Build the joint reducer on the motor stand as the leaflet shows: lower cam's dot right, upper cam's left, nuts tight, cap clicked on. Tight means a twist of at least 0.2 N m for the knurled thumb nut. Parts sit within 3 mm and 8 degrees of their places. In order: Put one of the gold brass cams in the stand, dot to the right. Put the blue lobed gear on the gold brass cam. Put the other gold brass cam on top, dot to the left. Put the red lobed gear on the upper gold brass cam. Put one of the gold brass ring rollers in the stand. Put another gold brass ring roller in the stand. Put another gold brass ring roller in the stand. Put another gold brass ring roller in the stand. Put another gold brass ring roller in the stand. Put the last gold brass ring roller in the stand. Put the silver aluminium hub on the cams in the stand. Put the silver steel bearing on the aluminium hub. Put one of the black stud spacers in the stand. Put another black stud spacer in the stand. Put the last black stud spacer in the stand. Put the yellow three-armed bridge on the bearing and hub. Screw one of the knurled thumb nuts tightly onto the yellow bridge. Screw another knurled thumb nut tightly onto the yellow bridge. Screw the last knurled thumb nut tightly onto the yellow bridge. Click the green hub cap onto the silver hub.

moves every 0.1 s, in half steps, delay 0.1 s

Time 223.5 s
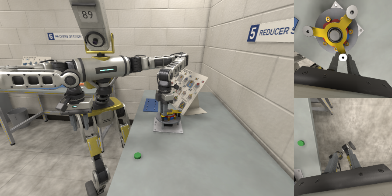C523 R430589375500600500401500483034e361529354 L521596424500600500537500407024e554531487

L500500500500550500500
L500500500500594500500
L500500498500614500500
L500500498500618500500e500496498
L500500498500620500500
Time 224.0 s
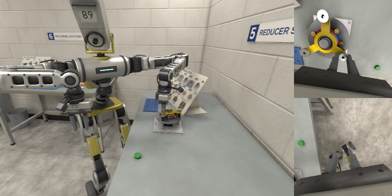C523 R430589375500600500401500483034e361529354 L521596424500600500458500409024e554532487

L500500498500620500500
L500500498500620500500
L500500498500620500500e500496500
L500500498500618500500
L500500498500618500500
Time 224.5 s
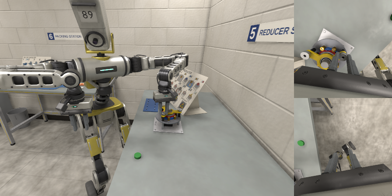C523 R430589375500600500401500483034e361529354 L522597424500600501400500498024e554532487

L500500498500620502500
L500500498500620502500e500500500
L500500498500618500500
L500500498500620500500
L500500498500620502500e500496502
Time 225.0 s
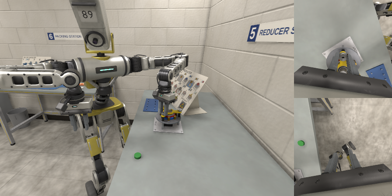C523 R430589375500600500401500483034e361529354 L522597424501600500466500594024e554532487

L500500498500618502500
L500500498500618500500
L500500498500620500500
L500500498500620500500
L500500500500620500500e500494502
